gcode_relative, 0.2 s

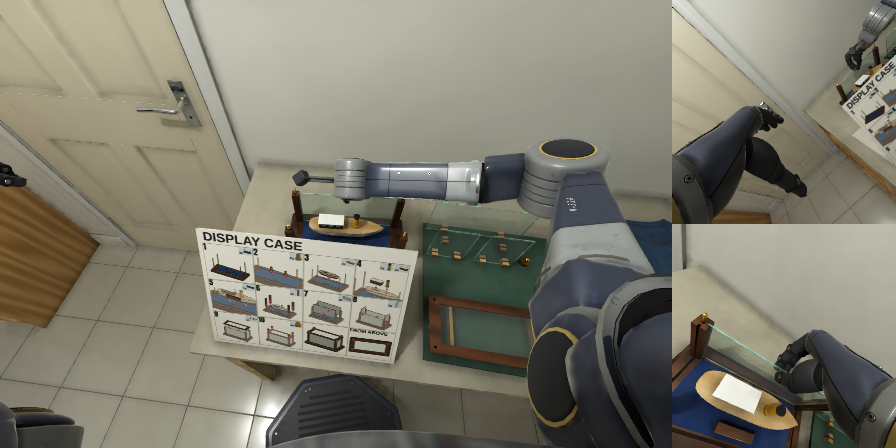R 567 -108 947, 4 -2 -100, 97 -24 4, 0, tips 15 41 125, 23 54 125, 7 55 126, -10 43 57, -22 41 52. L 381 407 1231, 18 -11 -98, -85 49 -21, 96, tips 15 12 123, 21 -106 124, 4 -106 125, -13 -107 122, -28 -104 102. Base. Head -9 56. Camera 103 -9 1539, 54 -8 -83, -15 -99 0

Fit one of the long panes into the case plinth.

T1 G91 G1 X0.1 Y0.0 Z-1.6 A0.0 B0.0 C0.0 S0.4
